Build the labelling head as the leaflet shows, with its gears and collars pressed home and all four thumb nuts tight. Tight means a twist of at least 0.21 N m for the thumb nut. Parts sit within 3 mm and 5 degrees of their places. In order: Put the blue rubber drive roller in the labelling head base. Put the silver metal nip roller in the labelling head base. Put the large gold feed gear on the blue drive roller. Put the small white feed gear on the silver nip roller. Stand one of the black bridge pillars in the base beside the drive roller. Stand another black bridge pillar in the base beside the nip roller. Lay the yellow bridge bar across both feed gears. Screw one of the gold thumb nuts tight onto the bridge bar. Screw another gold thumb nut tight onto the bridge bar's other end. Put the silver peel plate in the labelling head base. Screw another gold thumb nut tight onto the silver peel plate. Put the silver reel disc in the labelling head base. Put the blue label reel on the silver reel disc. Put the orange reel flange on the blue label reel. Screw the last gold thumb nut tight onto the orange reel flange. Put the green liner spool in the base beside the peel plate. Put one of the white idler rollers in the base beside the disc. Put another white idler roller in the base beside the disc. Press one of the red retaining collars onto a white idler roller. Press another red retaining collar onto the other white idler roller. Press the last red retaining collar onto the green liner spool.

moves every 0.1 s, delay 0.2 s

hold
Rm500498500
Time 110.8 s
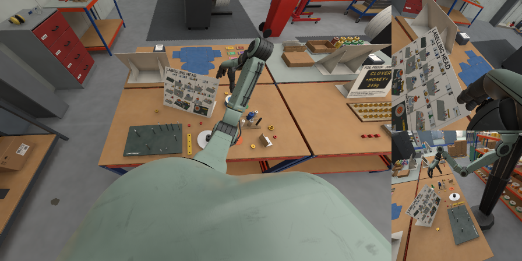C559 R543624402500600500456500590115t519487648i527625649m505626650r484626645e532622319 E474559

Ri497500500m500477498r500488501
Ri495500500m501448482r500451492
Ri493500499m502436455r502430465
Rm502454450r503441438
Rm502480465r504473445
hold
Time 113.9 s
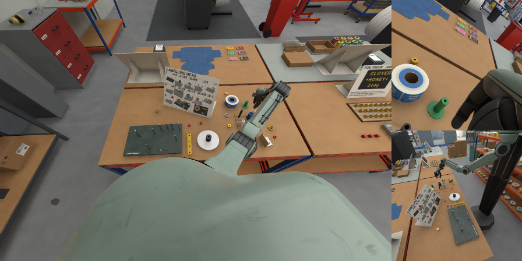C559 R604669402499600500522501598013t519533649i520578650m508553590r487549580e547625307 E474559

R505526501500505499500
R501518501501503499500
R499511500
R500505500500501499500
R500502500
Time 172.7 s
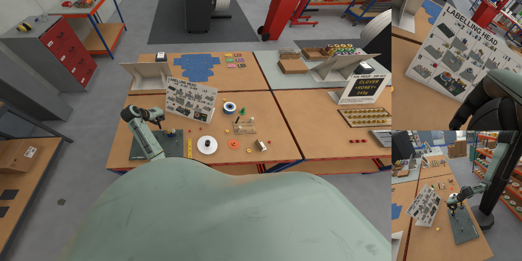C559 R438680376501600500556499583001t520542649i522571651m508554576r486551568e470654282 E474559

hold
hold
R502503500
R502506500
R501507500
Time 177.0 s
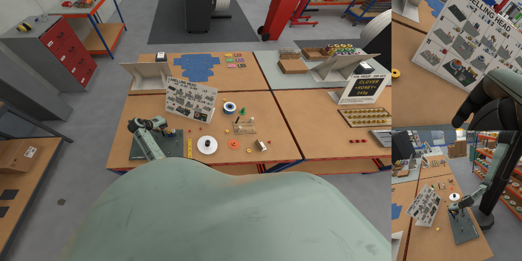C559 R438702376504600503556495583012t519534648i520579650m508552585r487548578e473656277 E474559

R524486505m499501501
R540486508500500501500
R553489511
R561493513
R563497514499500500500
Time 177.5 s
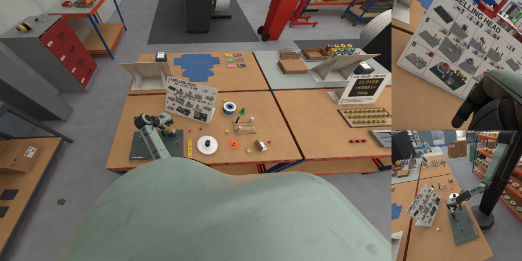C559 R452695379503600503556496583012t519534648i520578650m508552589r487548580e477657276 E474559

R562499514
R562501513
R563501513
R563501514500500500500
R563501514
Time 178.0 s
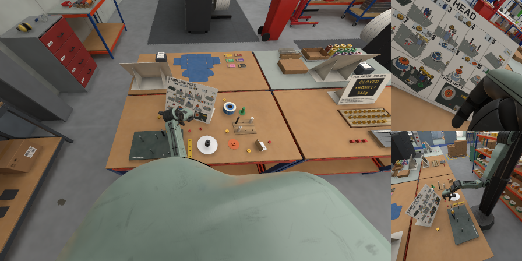C559 R487694386502600502556497583012t519534648i520578650m508552589r487548580e488659275 E474559

R562501514
R562501514
R562501514500501500500
R562501514
R563501514
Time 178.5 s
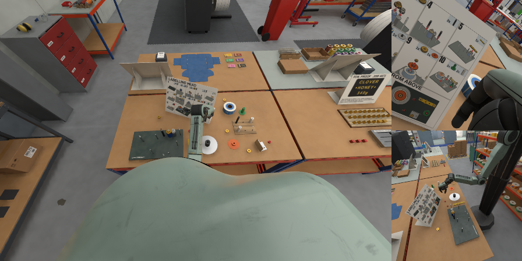C559 R522695393501600501556498583012t519534648i520578650m508552589r487548580e498657281 E474559

R563501514
R562502514500500500500
R562503514
R562505514
R560507514
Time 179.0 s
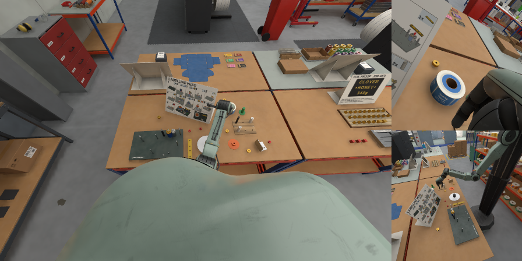C559 R557696401500600500556500583012t519534648i520578650m508552589r487548580e512651292 E474559

R552510512
R543514510
R527515507501500500500
R512513504
R503508502
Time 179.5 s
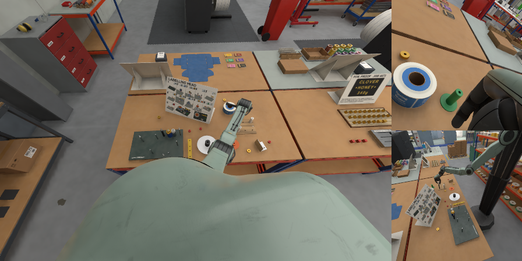C559 R586702407500600500556500583012t519534648i520578650m508552589r487548580e529638304 E474559

R500503500
hold
hold
hold
R500503501
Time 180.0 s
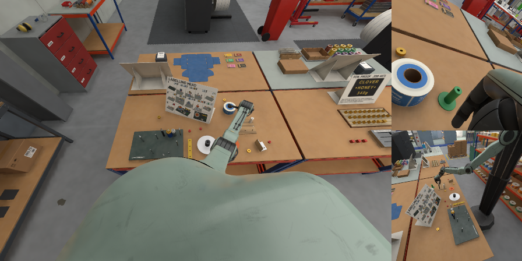C559 R589705407500600501556500583012t519534648i520578650m508552589r487548580e532635306 E474559

R500507502
R500511501
R500513500
R501511500
R501508500t500501500i500498500
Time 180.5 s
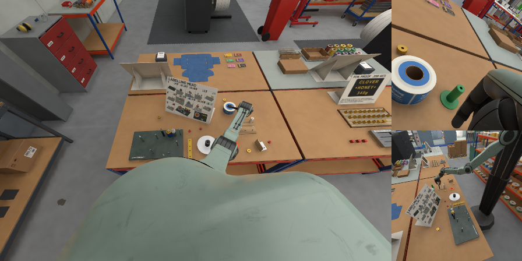C559 R588709408500600500556500583012t519534648i520578650m508552589r487548580e532634307 E474559

R500505500t500504500i501495500
R499502500
Rt500504500i501495500
R500501500t500503500i500495500
R500501500t500503500i500495500
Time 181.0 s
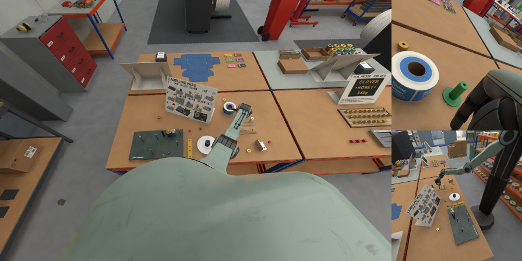C559 R589712408500600501556500583007t519537648i521574650m508552589r487548580e533633308 E474559

Rt500503500i500495500
Ri500496499r500500499
Rt501508498i502491497m500500497r500500497
Rt501514495i502486494m501500496r500500496
R500495500t501515495i502487495r500500496
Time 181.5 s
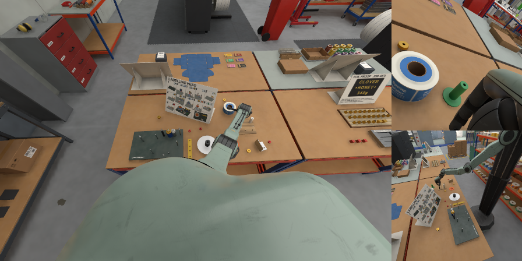C559 R589712408500600501556500583003t519539649i521570651m507552589r487548580e533633308 E474559

R500489500t501516495i502486495m500500496r500500496
R500482500m500500496r500500497
R498477499t502515496m500500496r500500497
R489473497i503485495m500500496r500501497
R477473494
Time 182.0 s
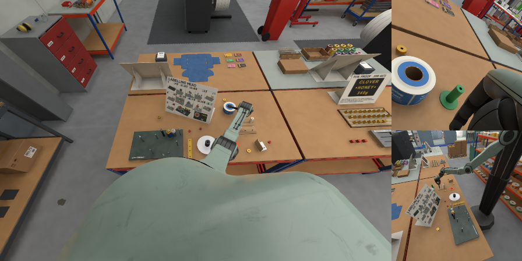C559 R589706408500600501556499583002t519540648i522569650m508553583r487548574e532634307 E474559

R465477491499500500500m500500496r500501497
R457480489
R451483487t503515496m500501497r500501497
R443484486
R437485484
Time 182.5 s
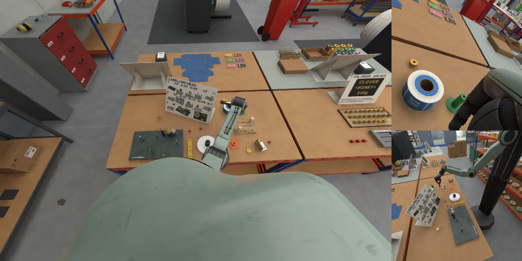C559 R572693403501600501556499583001t519540648i523569650m508553578r487550569e522644299 E474559

R436487483r500502499
R436488484
R435488484
R435488484
R436488484
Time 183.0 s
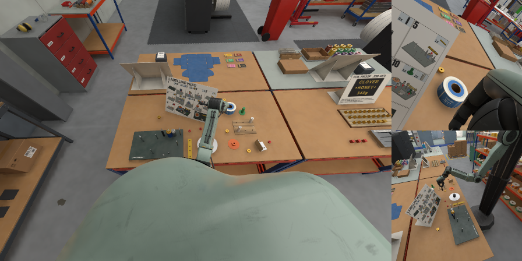C559 R537685395501600501556498583002t519541648i523569650m508554576r487552567e506654288 E474559

R436488484
R436489483
R435489484
R434491484
R438496484
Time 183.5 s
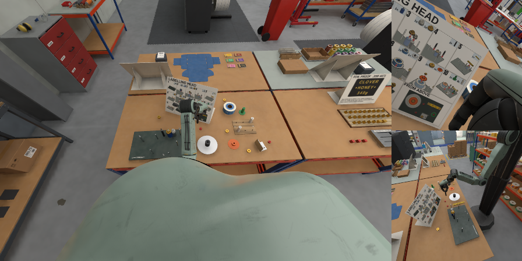C559 R502678385501600501556499583002t519541648i523569650m508554576r487552567e494658280 E474559

R444502486
R457507490t504515496
R476511494
R490511497
R496506499
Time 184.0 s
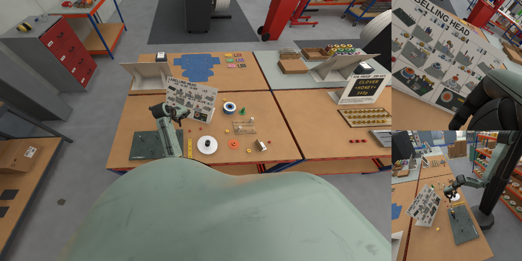C559 R473678378501600501556499583002t520540649i523569650m508554576r487552567e485658277 E474559

hold
hold
R500503501
R501506501
R501507500
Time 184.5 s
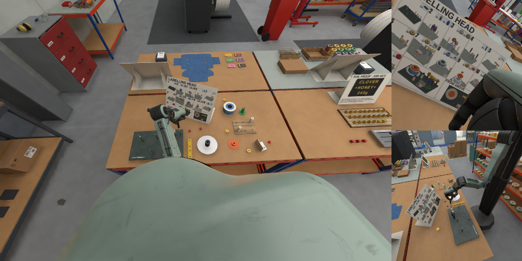C559 R471681378500600500556500583002t521541649i523570650m508554576r487552567e484658276 E474559

R501507499
R500505499
R500503500
R500502501
hold
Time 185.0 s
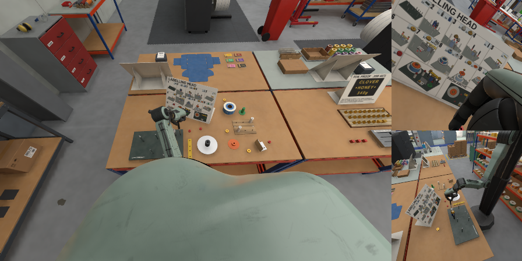C559 R472684378500600500556500583002t521541649i523570650m508554576r487552567e485659275 E473559

hold
hold
R500504499
R499510499
R499520500
R500527500
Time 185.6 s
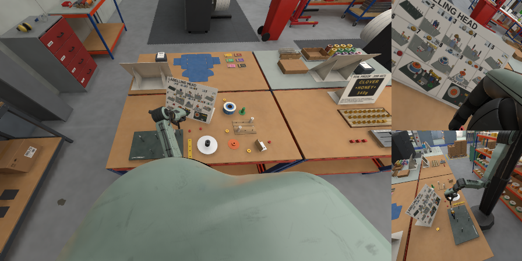C559 R472685378500600500556500583002t521541649i523570650m508554576r487552567e485659274 E474559

R500532500
R500533500500500499500
R500531500
R500527500
R500519499
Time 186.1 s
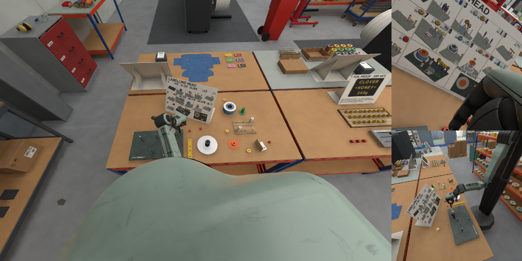C559 R471701378501600499556500583002t521541649i523570650m508554576r487552567e486660271 E474559

R500510499
R500505500
R500504500
hold
hold
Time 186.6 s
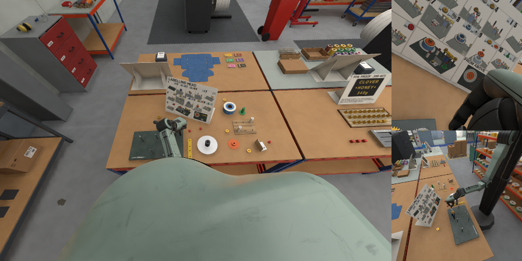C559 R471710378501600500556500583002t521540649i523570650m508554576r487552567e487660270 E474559

R500500500t502511496i501489496
Rt500504499i500496499
R500499500t500499500i500501500
R500497500
R500491500t500499500i500501500
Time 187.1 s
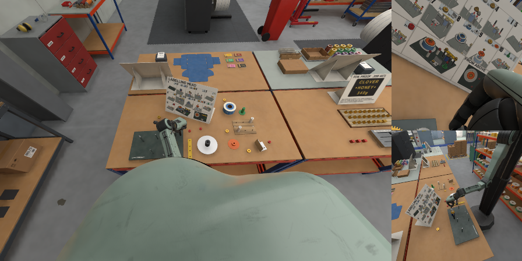C559 R471710378501600500556500583003t520540649i522570650m508554576r487552567e487660270 E474559

R500485500
R500482500t500497500i500502500
R500483500t500494500i499507500m500500502r500498504
R500489500t500495500m500497505r500497507
Rt500498500m500499508r500497508
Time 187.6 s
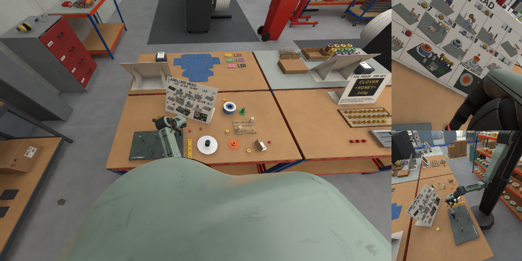C559 R471703378501600500556499583007t520537649i522573651m508554576r487552567e487660270 E474559

Rt499500500m500500505r500498507
Ri499500500m500500503r500499505
Rm500500505r500500504
Rt500496501i500506501m499499509
Rt500482502i501519502m498504527
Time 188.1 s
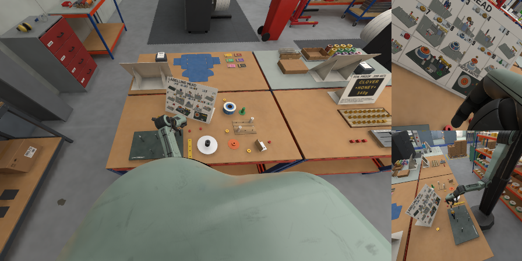C559 R471702378501600500556500583013t519533649i521579651m508552584r487548578e486660271 E474559

Rt500466501i505533501m498528551
Rt500462498i508536498m499565554
Rt500472497i507526497m502561535
Rt500485497i505514497m502545510
Rm502519500
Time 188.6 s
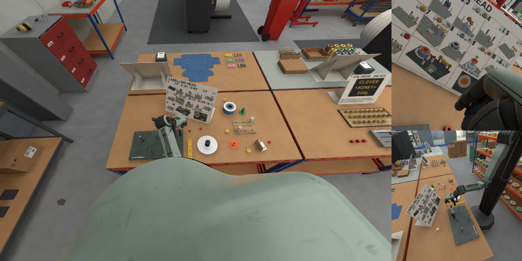C559 R471702378501600500556500583090t519497650i527617651m506595647r487548580e486660271 E474559

hold
Rt500501501i501498501m500498500
R500498500500501500500t500505501i501494501m500492500
R500495499500502500500t500509501i500491501m500489500
R502493496500503500500t500511501i500491500m500489500
